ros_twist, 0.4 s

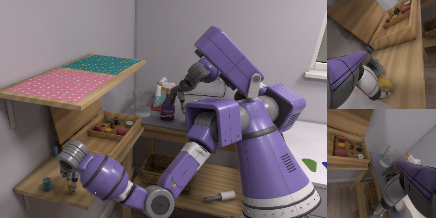R 413 76 183, 0 0 -100, 100 0 0, 96, tips 15 -12 123, 21 106 124, 4 106 125, -13 107 122. L 301 620 48, 10 7 -99, -98 20 -9, 41, tips 15 -19 124, 24 -75 126, 6 -75 126, -10 -40 66. Base. Camera -486 836 676, 73 -56 -40, -58 -81 6

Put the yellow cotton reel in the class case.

right_twist: {linear: {x: 0.000, y: 0.000, z: 0.000}, angular: {x: 0.00, y: 0.00, z: 0.00}}
right_gripper: {position: 0.096}
right_thumb: {thumb_x: 0.000, thumb_y: 0.000, thumb_z: 0.000}
right_index: {index_x: 0.000, index_y: 0.000, index_z: 0.000}
right_middle: {middle_x: 0.000, middle_y: 0.000, middle_z: 0.000}
right_ring: {ring_x: 0.000, ring_y: 0.000, ring_z: 0.000}
left_twist: {linear: {x: 0.000, y: 0.000, z: 0.000}, angular: {x: 0.00, y: 0.00, z: 0.00}}
left_gripper: {position: 0.024}
left_thumb: {thumb_x: 0.000, thumb_y: -0.016, thumb_z: 0.000}
left_index: {index_x: 0.000, index_y: 0.021, index_z: 0.000}
left_middle: {middle_x: 0.000, middle_y: 0.020, middle_z: 0.000}
left_ring: {ring_x: 0.000, ring_y: 0.000, ring_z: 0.000}
cmd_vel: {linear: {x: 0.000, y: 0.000}, angular: {z: 0.000}}
